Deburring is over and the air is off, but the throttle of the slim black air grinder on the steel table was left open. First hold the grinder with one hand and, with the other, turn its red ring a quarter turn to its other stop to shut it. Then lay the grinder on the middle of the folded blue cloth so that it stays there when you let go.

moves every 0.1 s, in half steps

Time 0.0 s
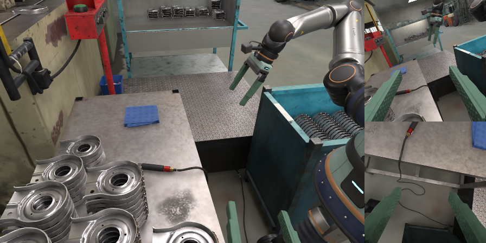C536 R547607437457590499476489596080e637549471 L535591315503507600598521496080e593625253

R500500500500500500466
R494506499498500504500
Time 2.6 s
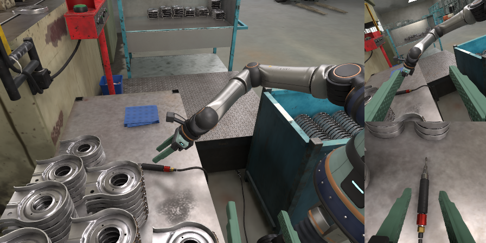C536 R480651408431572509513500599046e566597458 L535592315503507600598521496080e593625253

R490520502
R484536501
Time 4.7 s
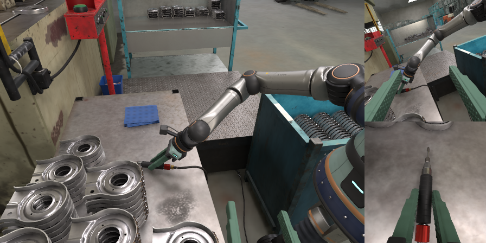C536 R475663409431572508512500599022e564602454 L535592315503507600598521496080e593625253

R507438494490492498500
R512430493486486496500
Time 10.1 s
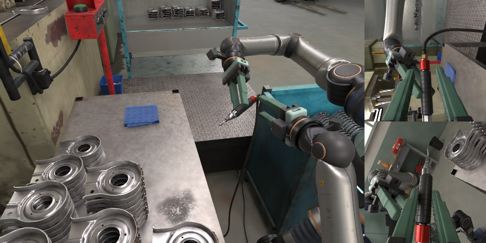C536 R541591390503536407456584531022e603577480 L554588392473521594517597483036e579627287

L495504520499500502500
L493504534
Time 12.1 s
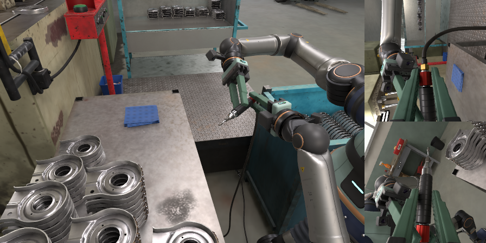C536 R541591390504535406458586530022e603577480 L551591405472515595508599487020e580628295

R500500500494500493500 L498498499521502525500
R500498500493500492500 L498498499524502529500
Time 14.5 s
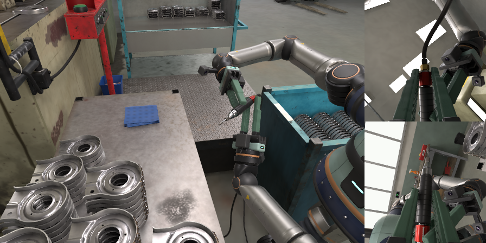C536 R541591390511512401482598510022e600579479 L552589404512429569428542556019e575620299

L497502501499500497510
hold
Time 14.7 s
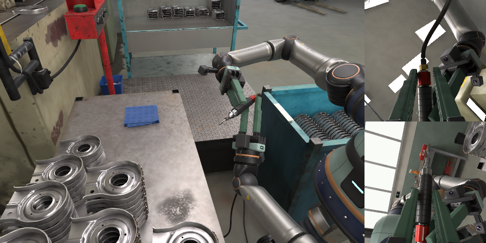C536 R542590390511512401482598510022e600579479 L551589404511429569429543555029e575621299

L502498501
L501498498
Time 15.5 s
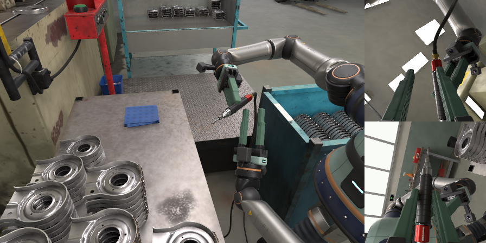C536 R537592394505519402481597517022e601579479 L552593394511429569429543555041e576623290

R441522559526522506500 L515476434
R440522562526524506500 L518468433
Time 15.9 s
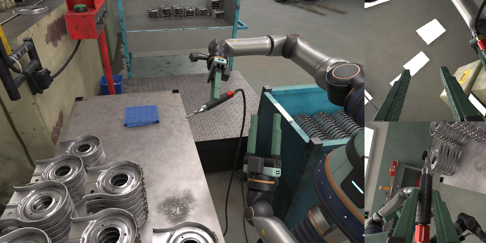C536 R524597408487538408482590540022e602578479 L555587380511429570429543555050e578622274

R437524568528524507500 L512476455
R437522568527526508500 L508484473
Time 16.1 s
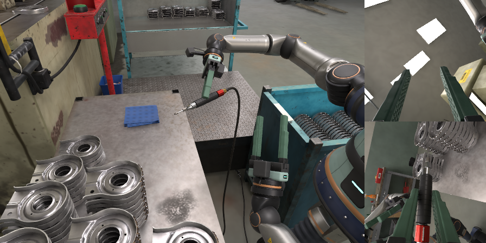C536 R517600416478547414484585550022e601578479 L557585375510429570429544555050e579621269

R437522568527526508500 L504492486
R436522569528524507500
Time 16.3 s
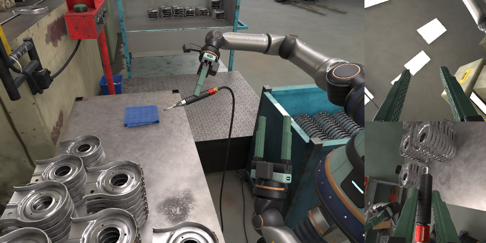C536 R510603423469554422486578560022e600579479 L557584373511429569429543555050e580620267

R436522569528524507500
R436522569530526507500
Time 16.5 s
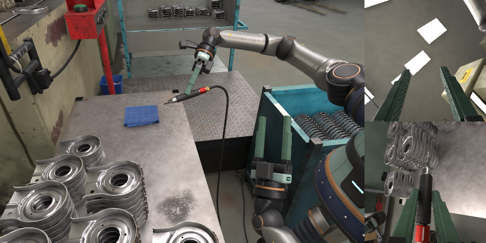C536 R503605431461562432490571569022e598580478 L557584373511429569429543555050e580620267

R438522570530526507500
R438524570528524507500
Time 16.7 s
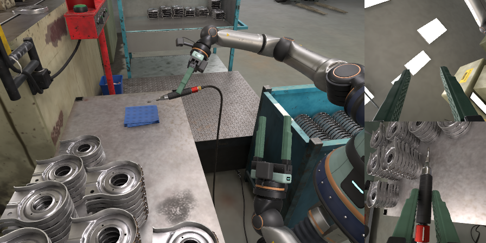C536 R496608439453568443496563578022e595581478 L557584373511429569429543555050e580620267

R438526570527524508500e477504493
R437528572527526508500e477502493
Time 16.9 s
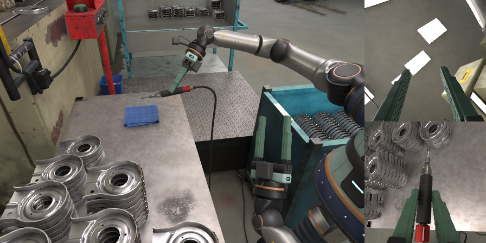C536 R489611447447572455501554584022e592581477 L557584373511429569429543555050e580620267

R440528571528526507500e475504493
R439530573528524507500
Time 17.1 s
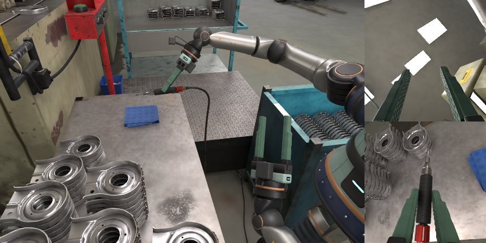C536 R483614455441574468508545589022e589582476 L557584373511429569429543556050e580620267

R439528573528524507500
R440530571530526507500
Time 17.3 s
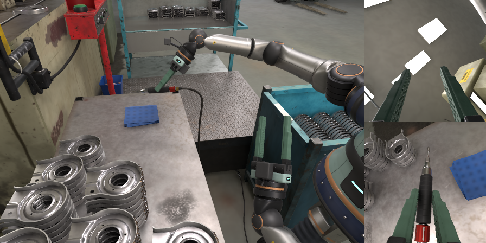C536 R476618463437575481515536592022e585583474 L557584373511429569429543556050e580620267

R440528571529526509500
R442526572527524508500
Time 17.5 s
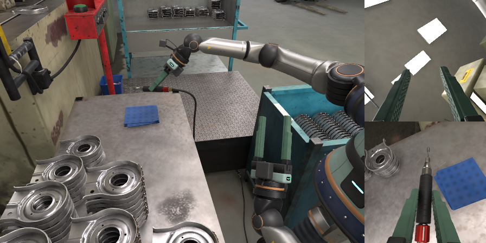C536 R469621471434575496523526594022e581584472 L557584373511429569429543556050e580620267

R441526574528524507500
R441526574530524507500
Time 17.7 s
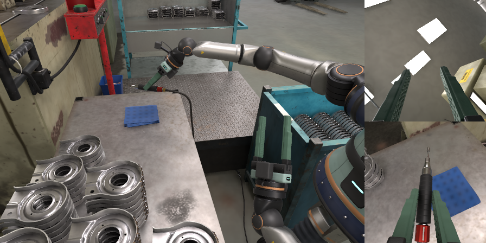C536 R463624479432573509531517594022e576586468 L557584373511429569429543555050e580620267

R445524569527524508500
R450522563525522507500
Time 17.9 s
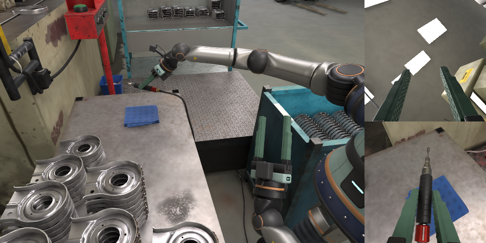C536 R457626487431569522539508592022e570587464 L557584373511429569429543555050e580620267

R463516547520516505500
R476508528514510504500
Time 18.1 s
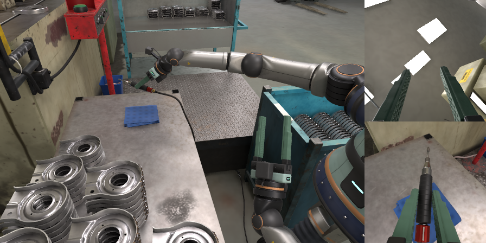C536 R453628492432566532544502590022e564588459 L557584373511429569429543555050e580620267

R489502515506506501500
hold
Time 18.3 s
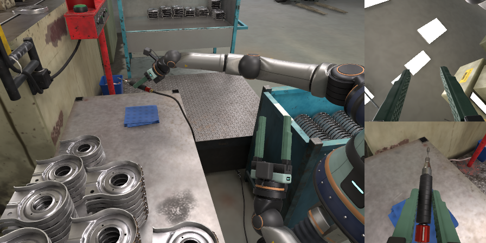C536 R451629494432565535546500589022e562588456 L557584373511429569429543555050e580620267

hold
hold
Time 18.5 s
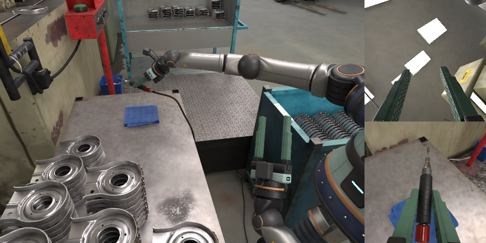C536 R451629494433565535546500589022e562588456 L557584373511429569429543556050e580620267

hold
hold
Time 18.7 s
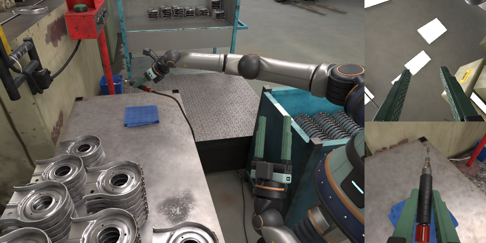C536 R451629494433565535546500589022e562588456 L557584373511429569429543556050e580620267

hold
R500500500501500503500 L500502500
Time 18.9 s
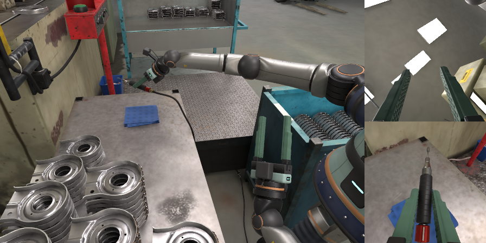C536 R451629494433565535546500589022e562588456 L557584373511429569429543556050e580620267

R500508500e503506504 L500510500e497506501
R500524500500500500500e500520500 L502524501e497522501
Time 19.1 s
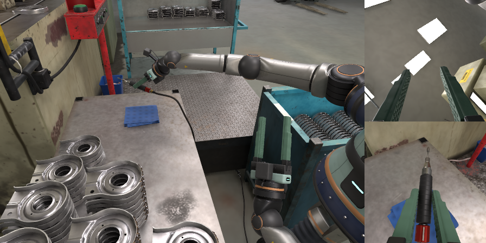C536 R451630494432564536546500589022e562588457 L557585373511429569429543556050e580621267

R500538500e498536499 L500538500e498536499
R499548497e500546500 L500550500e502544501
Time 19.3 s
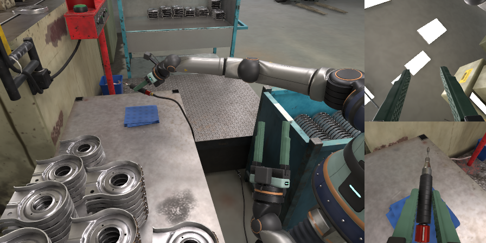C536 R451634494432564536546500589022e562592456 L557589373511429569429543556050e580625267

R500548500e500544500 L500550500e501544503
R500546500e500542500 L500546500e501544503
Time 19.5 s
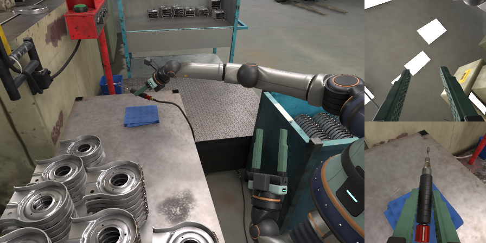C536 R451640494432564536546500589022e562597456 L557595373511429569429543556050e580630267

R500538500e500540500 L500540500e500540500
R501536498e500538500 L500538500e500538500
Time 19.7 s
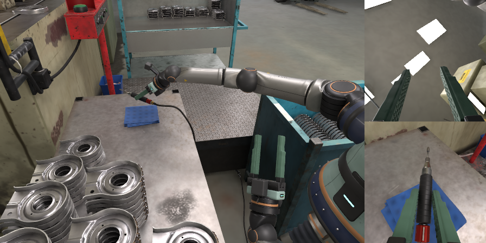C536 R451644494432564536546500589022e562602456 L557599373511429569429543556050e580634267

R501532498e500536500 L501532498e498536499
R500518500e501526503 L500518500e496528498
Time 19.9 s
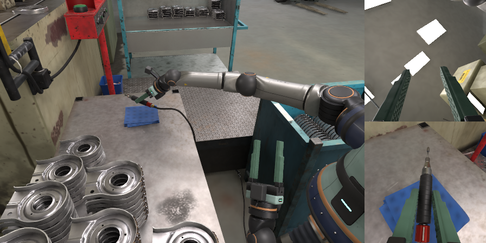C536 R451648494432564536546500589022e562606456 L557603373511429569429543556050e580638267

hold
R500496500
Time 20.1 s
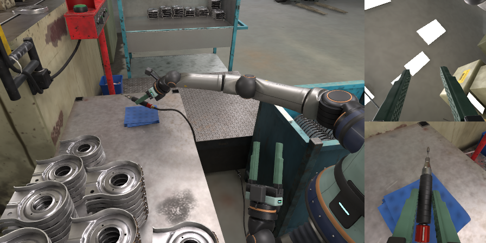C536 R451649494432564536546500589022e562608457 L557604373511429569429543555050e579640267

hold
hold
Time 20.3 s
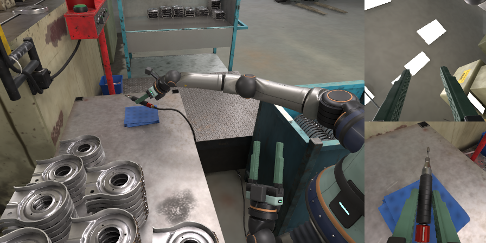C536 R451649494432564536546500589022e562607457 L557604373511429569429543556050e579640267

hold
L501500498
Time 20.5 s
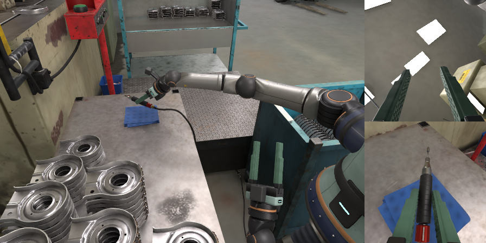C536 R451649494432564536546500589022e562607457 L557604373511429569429543556050e579640267

hold
hold
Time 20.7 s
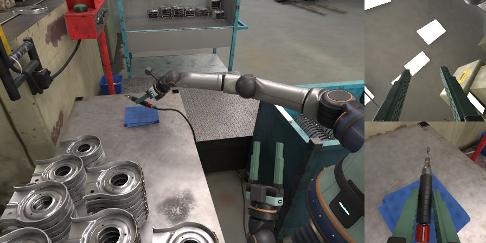C536 R451649494432564536546500589022e562607457 L557604373511429569429543555050e579640267

hold
L500500500
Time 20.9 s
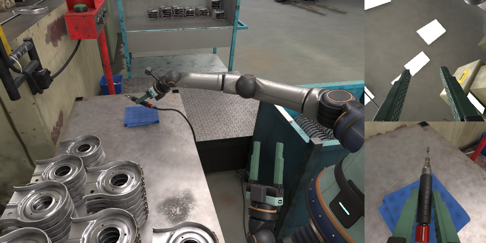C536 R451649494432564536546500589022e562607457 L557604373511429569429543555050e579640267

hold
R500500500500500500506
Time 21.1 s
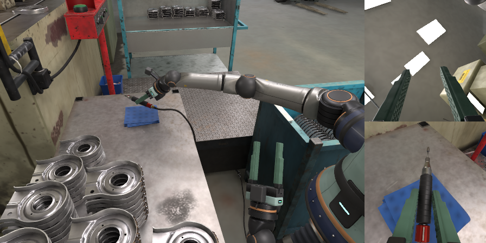C536 R451649494432564536546500589022e562607457 L557604373511429569429543556050e579640267

R500506500
R499514502
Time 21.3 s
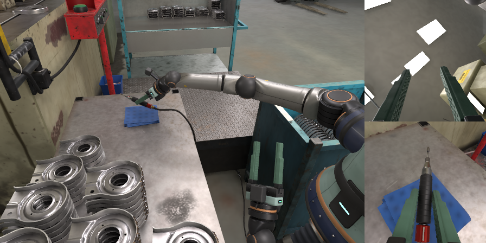C536 R451650494432564535546500589023e562608456 L557604373511429569429543556050e579640267

R498528504
R498542504500500500506
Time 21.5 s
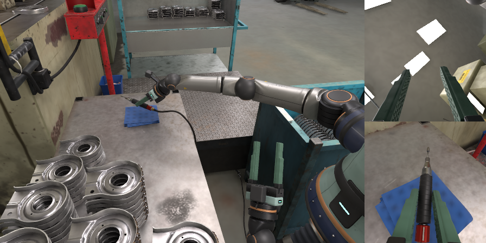C536 R451654494432564535546500589023e561609456 L557604373511429569429543556050e579640267

R497546501
R497538501
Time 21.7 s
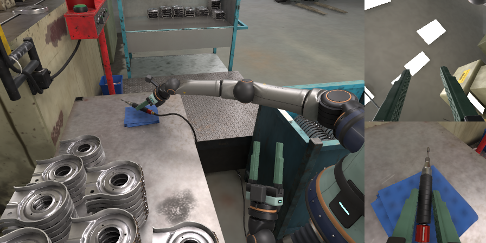C536 R451659494432565535546500589023e560611454 L557604373511429569429543556050e579640267

R499526502
R500516500
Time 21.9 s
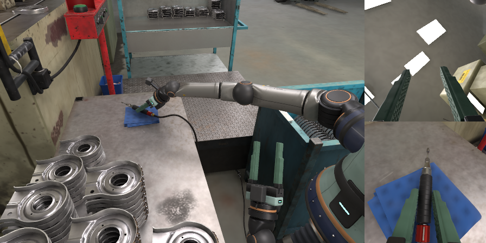C536 R451661494432564535546500589023e560612453 L557604373511429569429543556050e579640267

R500508500
hold
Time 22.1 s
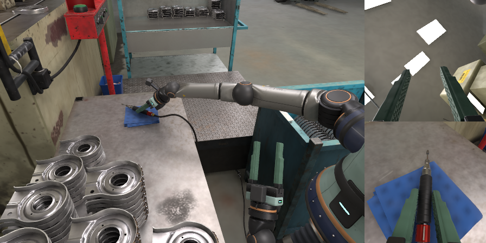C536 R451662494432565535546500589023e559612452 L557604373511429569429543556050e579640267

hold
hold
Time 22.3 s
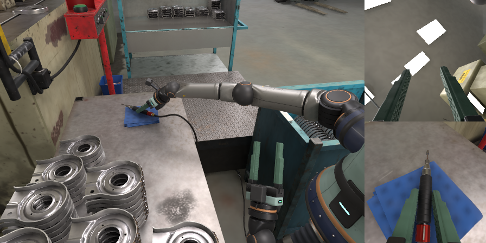C536 R451662494432565535546500589023e559612452 L557604373511429569429543556050e579640267

hold
hold
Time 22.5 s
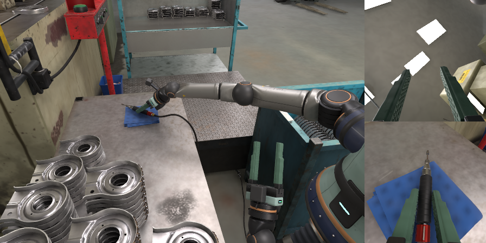C536 R451662494432565535546500589023e559612452 L557604373511429569429543556050e579640267

R500502500500500500520
hold
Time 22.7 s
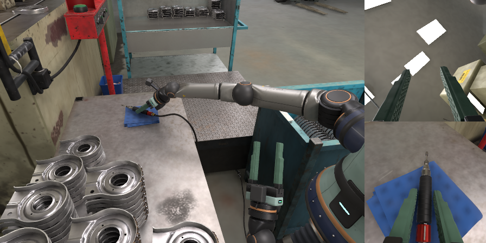C536 R451662494432565535546500589032e559612452 L557604373511429569429543556050e579640267

hold
hold
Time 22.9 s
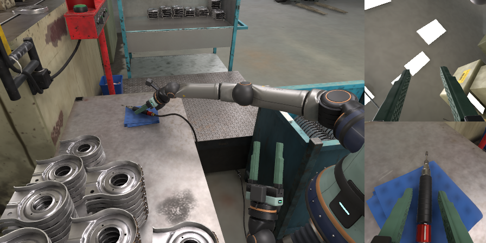C536 R451662494432565535546500589043e559613452 L557604373511429569429543556050e579640267

R500498500
R503490499
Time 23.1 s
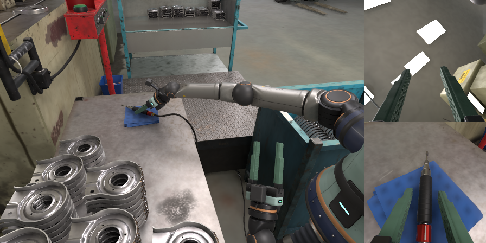C536 R451662494432565535546500589043e559613452 L557604373511429569429543556050e579640267

R508478497
R517460492
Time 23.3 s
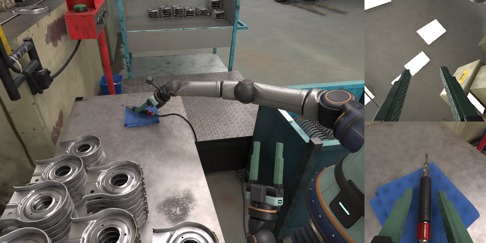C536 R452659494432564535546500589043e561612455 L557604373511429569429543556050e579640267

R527446486
R537432482
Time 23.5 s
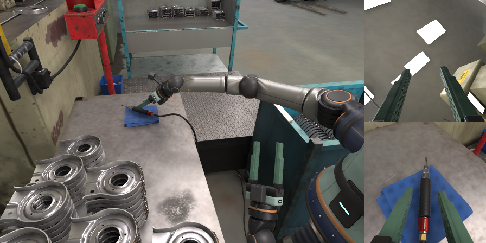C536 R455652492432564536546500589043e566609460 L557604373511429569429543556050e579640267

R543424478
R545422475
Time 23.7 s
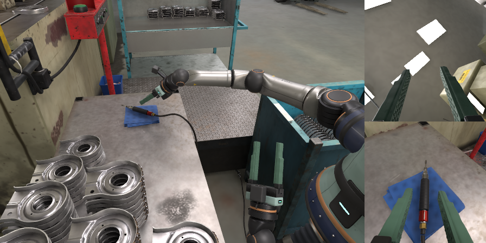C536 R460643490432564536546500589043e572606465 L557604373511429569429543556050e579640267

R542428476
R532448484
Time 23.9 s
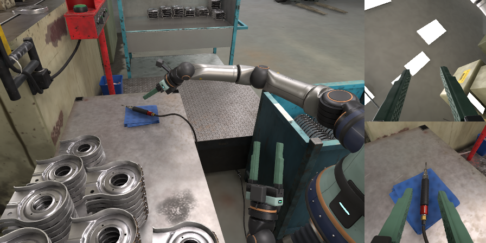C536 R464636487432564536546500589043e576604469 L557604373511429569429543556050e579640267

R520466490
R510484494
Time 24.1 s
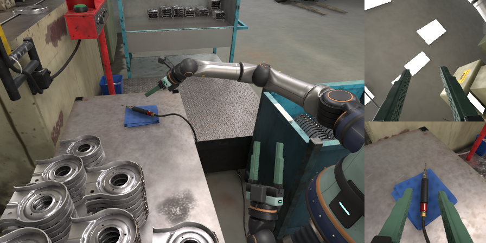C536 R466633486432564536546500589043e578603470 L557604373511429569429543556050e579640267

R504494497
hold
